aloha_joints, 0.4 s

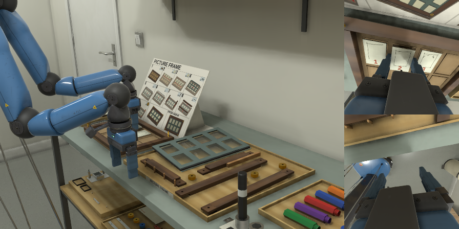R joints 26 9 104 0 -113 -48, 442 -394 941, 0 0 -100, 36 -93 0, 94. L joints -10 16 85 0 -100 29, 525 141 883, 0 0 -100, 34 -94 0, 55. Torso joints 761. Base. Camera 365 -1520 1470, 19 93 -31, 97 -22 -5
[-0.167, 0.272, 1.478, -0.001, -1.753, 0.515, 0.59, 0.460, 0.165, 1.808, 0.003, -1.971, -0.832, 1.00, 0.761, 0.000, 0.000, 0.000]

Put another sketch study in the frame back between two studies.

[-0.167, 0.275, 1.450, -0.001, -1.728, 0.514, 0.53, 0.459, 0.166, 1.807, 0.003, -1.971, -0.831, 1.00, 0.761, 0.000, 0.000, 0.000]
